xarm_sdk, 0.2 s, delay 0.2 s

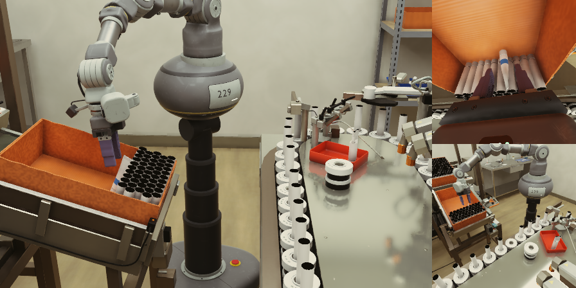R 363 -574 119, 11 4 -99, -72 69 -5, 46. Camera 1456 -1140 641, -71 60 -38, 65 76 -1
arm.set_servo_cartesian([362.9, -573.7, 118.8, -176.9, 6.3, -133.3])
arm.set_gripper_position(415)

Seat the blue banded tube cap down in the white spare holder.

arm.set_servo_cartesian([368.0, -571.9, 75.4, -176.9, 6.4, -133.3])
